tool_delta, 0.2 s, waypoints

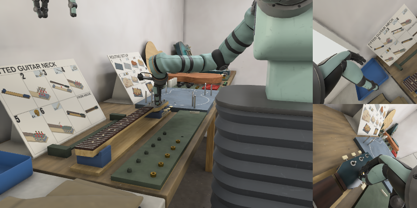R 5 267 1116, -1 100 -1, 5 1 100, 1, tips 13 34 103, 19 45 104, 5 49 105. L -225 -61 633, 0 100 0, 94 0 -33, 70, tips 12 2 105, 18 -80 105, 3 -81 105. Base. Camera 329, 0 24 97, 100 0 0

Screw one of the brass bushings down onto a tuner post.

R498502502498500540499t500505499i500498499m500495498 L496499501500501500500t500499500i500500500m500500500 B500500500
